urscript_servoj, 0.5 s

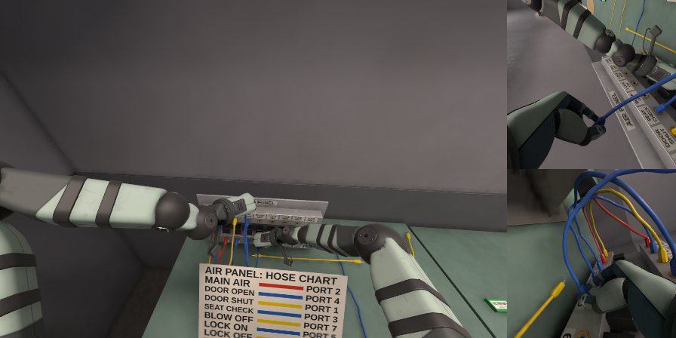R joints 90 8 36 70 -11 -13 -105, 554 30 891, 30 13 -94, -6 99 12, 3, tips 13 28 104, 13 50 105, 5 38 52, -9 36 47. L joints 140 35 47 132 24 35 -90, 512 81 1194, 75 17 -63, -33 93 -14, 3, tips 14 -28 104, 13 -49 105, 6 -38 53, -8 -36 47. Torso joints 847. Base. Camera 143 10 1597, 81 9 -58, 11 -99 0
servoj([1.5778, 0.1355, 0.6218, 1.2221, -0.1965, -0.2354, -1.8353]) # right
rq_move(247) # right
set_thumb([0.013, 0.028, 0.104]) # right
set_index([0.013, 0.050, 0.105]) # right
set_middle([0.005, 0.038, 0.052]) # right
set_ring([-0.009, 0.036, 0.047]) # right
servoj([2.4434, 0.6162, 0.8220, 2.3102, 0.4233, 0.6035, -1.5786]) # left
rq_move(246) # left
set_thumb([0.014, -0.028, 0.104]) # left
set_index([0.013, -0.049, 0.105]) # left
set_middle([0.006, -0.038, 0.053]) # left
set_ring([-0.008, -0.036, 0.047]) # left
set_torso([0.847])
set_base([0.000, 0.000, 0.0000])

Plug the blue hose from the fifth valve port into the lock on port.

servoj([1.5775, 0.1355, 0.6192, 1.2227, -0.2035, -0.2238, -1.8447]) # right
rq_move(255) # right
set_thumb([0.014, 0.039, 0.101]) # right
set_index([0.014, 0.039, 0.102]) # right
set_ring([-0.009, 0.037, 0.047]) # right
servoj([2.4422, 0.6165, 0.8219, 2.3088, 0.4219, 0.6029, -1.5802]) # left
rq_move(255) # left
set_thumb([0.015, -0.039, 0.100]) # left
set_index([0.015, -0.039, 0.102]) # left
set_base([0.000, 0.000, 0.0002])
